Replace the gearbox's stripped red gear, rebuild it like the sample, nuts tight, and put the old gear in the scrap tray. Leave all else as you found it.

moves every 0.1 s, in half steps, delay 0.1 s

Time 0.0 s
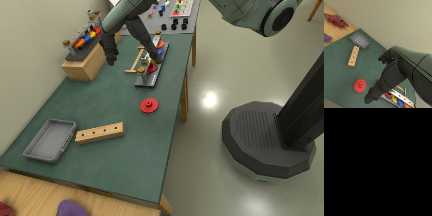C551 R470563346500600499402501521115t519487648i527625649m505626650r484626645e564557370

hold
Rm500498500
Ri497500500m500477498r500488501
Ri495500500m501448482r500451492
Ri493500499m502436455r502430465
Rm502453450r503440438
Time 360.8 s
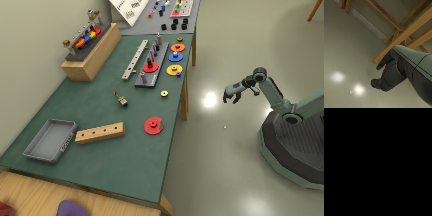C551 R586733435501600499402501520026t519525650i519589652m508553589r487548580e670731396

Rt501473496i501523495
Ri501511497
hold
hold
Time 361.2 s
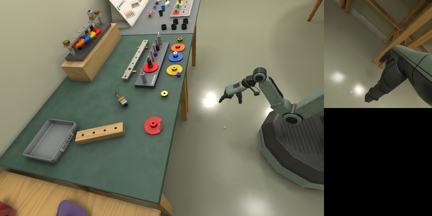C551 R586733435501600499402501520080t519489648i520624648m508553589r487548580e670731396

hold
hold
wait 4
R501510498t500507502i500491502
R501520498t500510502i500488502
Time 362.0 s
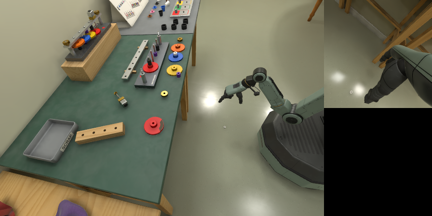C551 R586733435501600499402501520082t520487647i520625648m508553589r487548580e670731396

R504534501t500513501i500486501
R508546503t500512500i500489500
R507556504t500510500i500490500
R506564506t499509500i499490496
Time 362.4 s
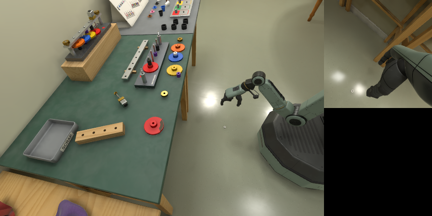C551 R587742435501600499402501520059t520503649i520608650m508553589r487548580e674732393

R507566507t500508497i500489490
R513566506t500510491i501490486
R513564506t501510485i502491485
R510564507t502509483i502491490
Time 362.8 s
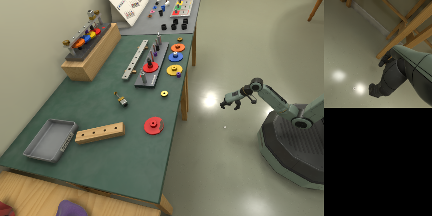C551 R589757437501600499402501520038t520515643i521593637m508553589r487548580e681734388

R508564505t502508488i502491495
R507564507t501509494i501492499
R507564504t500510498
R506564502t499498501i500499500
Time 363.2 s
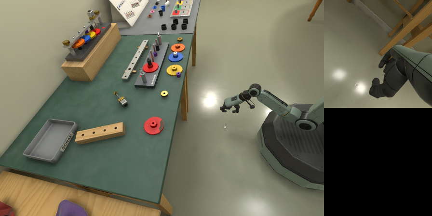C551 R591771438501600499402501520022t522527629i523582630m508553589r487548580e686734385

R504562498t500499499i500498499m500500498r500500498
R499562497t501500500i500499500m500499500r500500501
R498562496t501504499m500500501r500500501
R498564496t500504500r500500501
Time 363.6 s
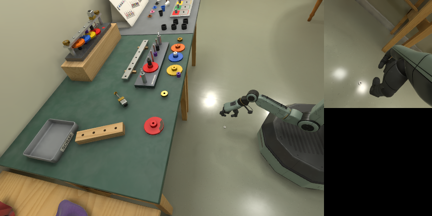C551 R591786438501600499402501520019t522528629i523580630m508552589r487548579e688734383

R498564499t500501500i500499500
R500564500t500503499i500496499m500500498r500500498
R500564500t500502500i500500501m499500500r500500499
R500564500t500502500i500499500m500500499
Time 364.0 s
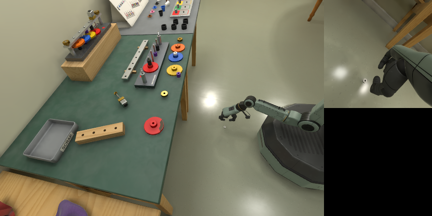C551 R591800437501600499402501520015t522532628i523578630m508553589r487548579e688734383

R500560500i500502501m500500501r500500501
R500550500i500501500
R500532500
R500516500
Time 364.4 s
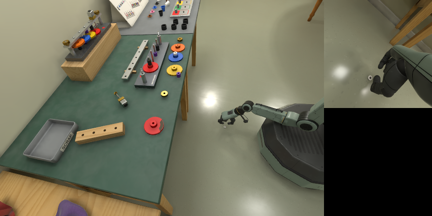C551 R591813438501600499402501520014t522533628i523580631m508553589r487548580e687734384

hold
hold
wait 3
R500502500
Re499488502
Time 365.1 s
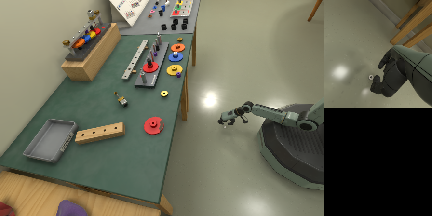C551 R591814438501600499402501520014t522533628i523580631m508553590r487548580e686734385

Re495476504
Re494470506
Re491468506
Re490464508
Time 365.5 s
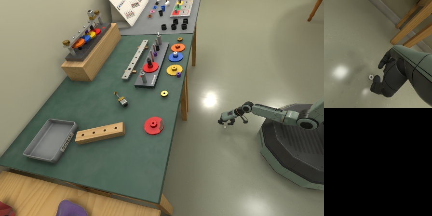C551 R591814438501600499402501520014t522533628i523580631m508553590r487548580e685730385

Re489460510
Re489458510
Re486458510
Re485458512
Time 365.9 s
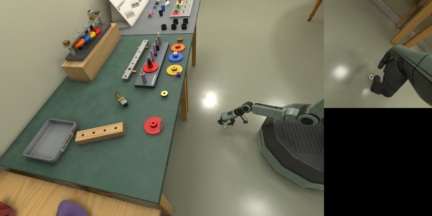C551 R591814438501600499402501520014t522533628i523580631m508553590r487548580e683721387

Re485460512
Re485464512
R500498500e486468510
Re490474508
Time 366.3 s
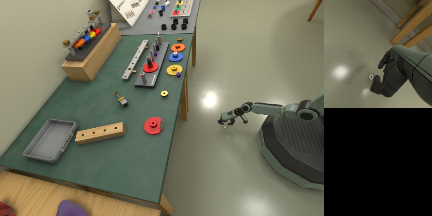C551 R591814438501600499402501520014t522533628i523580631m508553590r487548580e679713390

Re491480506
R500498500
hold
hold
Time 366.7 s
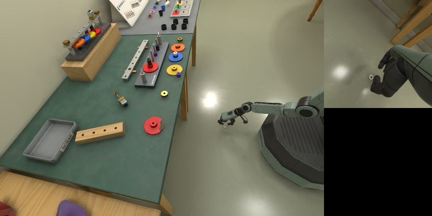C551 R591814438501600499402501520014t522533628i523580631m508553590r487548580e677708392

hold
R501508503
R504518505499502502500
R502524504
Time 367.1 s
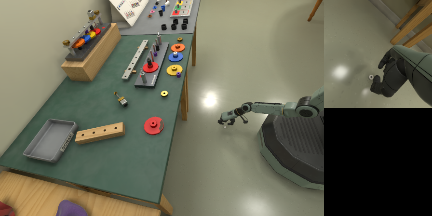C551 R591815438501600499402501520014t522533628i523580631m508553590r487548580e677708392

R499524502
R499524502
R501526498
R500522500
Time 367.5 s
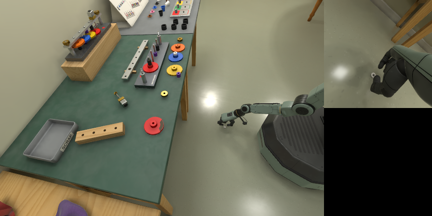C551 R591820438500600499402500521014t522533628i523580631m508553590r487548580e673707396

R498518499
R497512501
R500510500
R499506502
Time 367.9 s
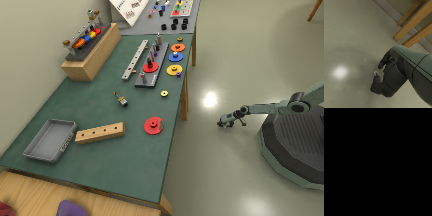C551 R591825438500600499402500521014t522533628i523580631m508553590r487548580e669706399

R500504500
R501504498
R500502500
hold
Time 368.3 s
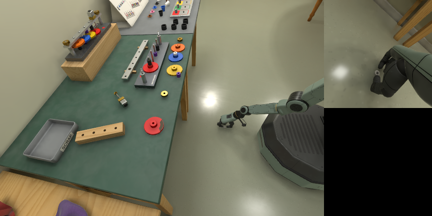C551 R591826438500600499402500521014t522533628i523580631m508553590r487548580e667705400

hold
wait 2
R500502500
hold
R500502500
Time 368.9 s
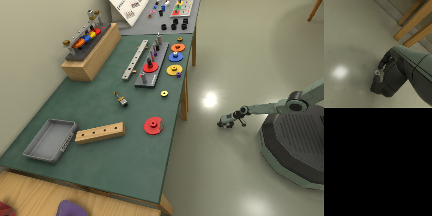C551 R591826438500600499402500521014t522533628i523580631m508553590r487548580e667705401

R500502500
R500502500
R500502500
R500502500
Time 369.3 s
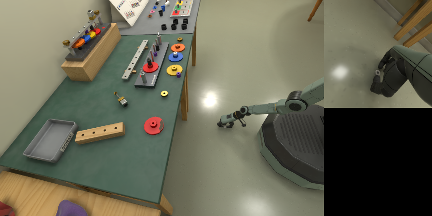C551 R591827438500600499402500521014t522533628i523580631m508553590r487548580e666704401

R500502500
R500502500
R500502500
R500502500
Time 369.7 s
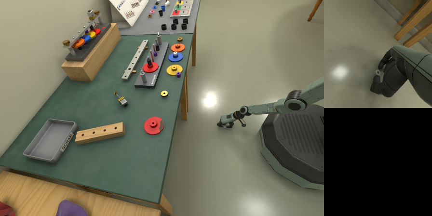C551 R591827438500600499402500521014t522533628i523580631m508553590r487548580e665704402

R500502500
hold
hold
hold
R500502500
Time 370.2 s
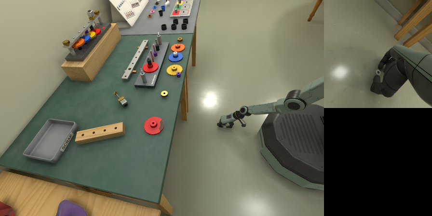C551 R591827438500600499402500521014t522533628i523580631m508553590r487548580e664704402

hold
R500502500
hold
hold
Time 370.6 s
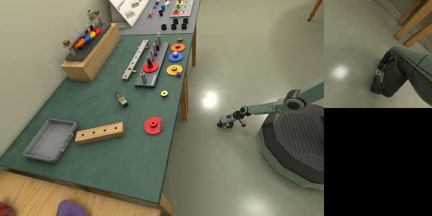C551 R591828438500600499402500521014t522533628i523579630m508553590r487548580e664703403

hold
Ri499501500
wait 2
Rt500503501i500497501
Rt500505500i500496501
hold
Ri501495500
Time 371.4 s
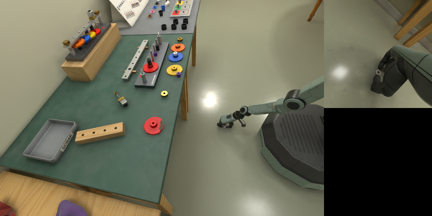C551 R591827438500600499402500521011t522535629i523578630m508553590r487548580e664703403

Ri501495500
Rt500501500i501495500
Rt500502500i500495500
R501502498i500495500
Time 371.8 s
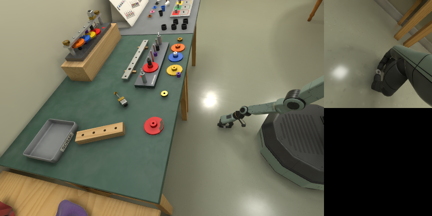C551 R591828438500600499402500521006t522538628i524573630m508553590r487548580e664703403

Rt500499500i500499500
Rt500501499i500498499m500500497r500500497
Rt500502498m500499496r500500496
Rt501504499i501496499
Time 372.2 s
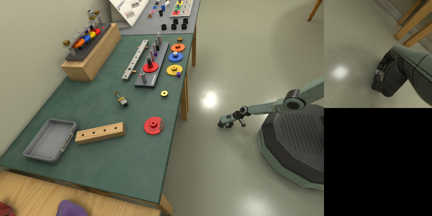C551 R591828438500600499402500521005t522538629i524571630m508553589r487548579e664703403

Rt500504499m500500496r500500497
Rm500500496r500500497
Rm500500496r500500497
Rm500500496r500501497
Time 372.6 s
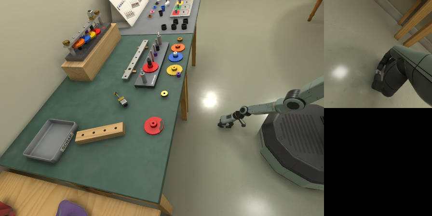C551 R591828438500600499402500521003t522539628i525571630m508552583r487548574e664703403

Rr500501497
R500498500
R501494498m500501498r500501498
R500488500
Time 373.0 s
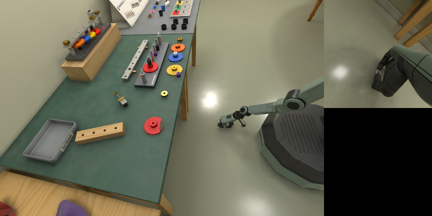C551 R591828438500600499402500521003t522539628i525571631m508552580r487549571e664704403

R499484502
R499482502
R500480500
R500482500
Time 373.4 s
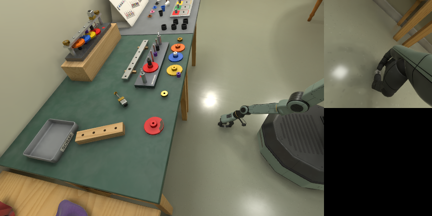C551 R591824438500600499402500521004t522539628i525570631m508553578r487550570e668705399

R497482501
R499484502
R500482500
R501484498
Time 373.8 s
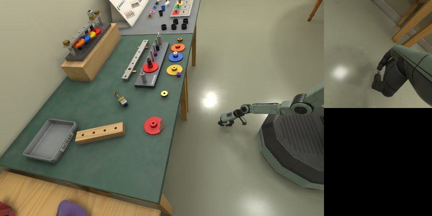C551 R591820439500600499402500521004t522539628i525570631m508553578r487550570e672707396

R500484500
R500488500
R500494500
hold
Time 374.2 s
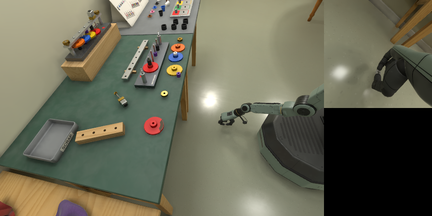C551 R591817439500600499402500521004t522539628i525570631m508553578r487550570e675708394

hold
hold
R500492500
R499482497500498500500
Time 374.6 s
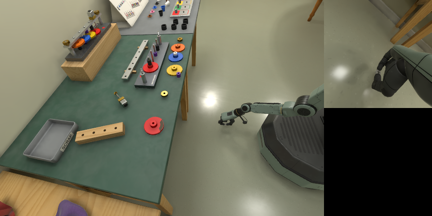C551 R591816438500600499402500521004t522539628i525570631m508553578r487550570e675708394

R494470494
R491460492500498500500
R489450491
R489444491500496500500
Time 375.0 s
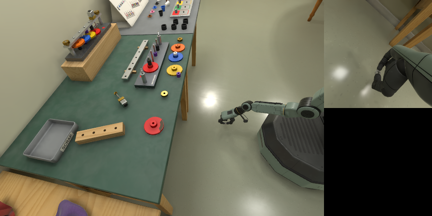C551 R589809437500600499402500519004t522539628i525570631m508553578r487550570e679709391

R492442487
R493442486501496498500
R490442486501496498500
R485444486500496500500
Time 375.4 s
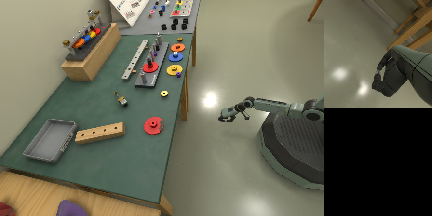C551 R587796434500600500401500517004t522539628i525570631m508553578r487550570e683710386

R485446483498496499500
R483448482498496499500
R478450483500494500500
R473452483500494500500
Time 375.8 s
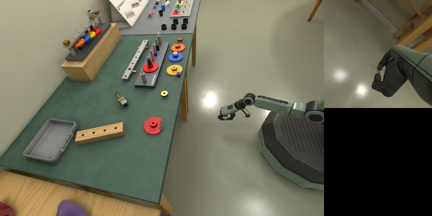C551 R584783431501600500401501514004t522539628i525570631m508553578r487550570e685710385

R471452479498494499500
R470452476498494499500
R469452478500494500500
R469454478499494502500
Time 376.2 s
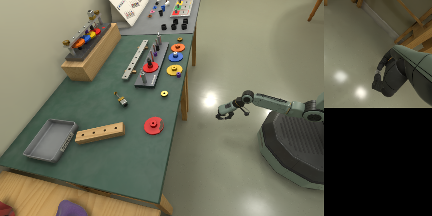C551 R577773426501600500400501509004t522539628i525570631m508553578r487550570e683710385

R470454480497494501500
R470454480498494499500
R470454480500494500500t501503499r500501500
R469452478500494500500
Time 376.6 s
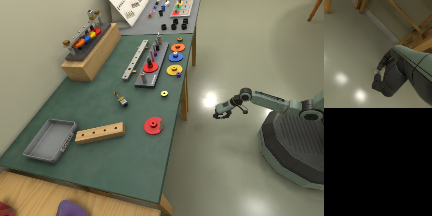C551 R570762421501600500400501505004t522539628i525570631m508553578r487550570e679709387

R471452479498492499500
R470452480
R470454480500494500500
R467456481500492500500
